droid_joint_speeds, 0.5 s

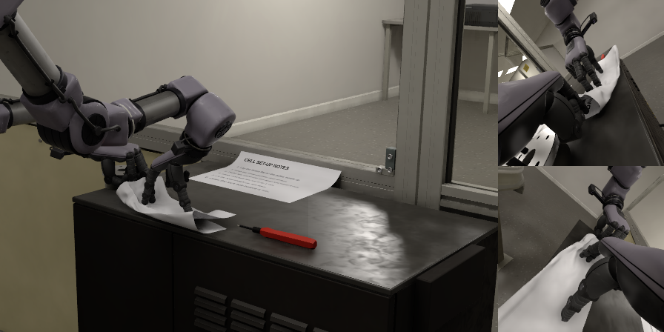R joints 35 -9 61 31 -91 -81, 565 -84 14, 0 2 -100, 4 100 2, 96, tips 15 -12 123, 26 105 124, 5 106 126, -11 40 66, -27 38 60. L joints 29 -4 62 60 -70 -80, 591 35 12, 16 -44 -88, -30 83 -47, 0, tips 21 -44 80, 20 -47 124, 5 -43 74, -11 -40 66, -27 -38 60. Torso joints 574. Base. Camera -598 -1224 515, 76 60 -25, 63 -78 1

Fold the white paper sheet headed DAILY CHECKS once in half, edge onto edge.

[0.07, -0.01, -0.10, -0.07, 0.08, 0.08, 0.00, 0.000, 0.000, 0.000, -0.001, 0.002, 0.000, 0.000, 0.000, 0.000, 0.000, 0.000, 0.000, 0.000, 0.000, 0.000, 0.00, 0.00, 0.00, 0.00, 0.00, 0.00, 1.00, 0.000, 0.000, 0.000, 0.002, -0.003, 0.000, 0.000, 0.000, 0.000, 0.000, 0.000, 0.000, 0.000, 0.000, 0.000, 0.000, 0.000, 0.000, 0.000]
